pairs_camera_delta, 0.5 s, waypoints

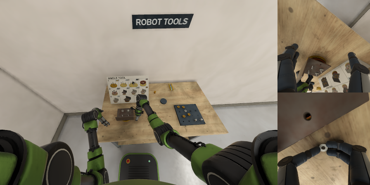R 0 243 939, 0 62 78, 35 -73 58, 13, tips 0 -16 128, 12 13 130, -12 13 130. L -305 223 830, 22 49 84, -50 -68 53, 126, tips 0 75 145, 12 -74 147, -12 -74 147. Base. Head 0 52. Camera 887, 0 -62 -78

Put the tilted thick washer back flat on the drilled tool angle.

R: position x=+1 y=-4 z=-6 rotation rx=+0.0 ry=+0.1 rz=+0.0 grip=-6 thumb thumb_x=+0 thumb_y=+3 thumb_z=-1 index index_x=+0 index_y=-2 index_z=-1 middle middle_x=+0 middle_y=-3 middle_z=-1 | base forward=+0 left=+0 turn_left=+0.0 | head pan=-0.1 tilt=+0.0
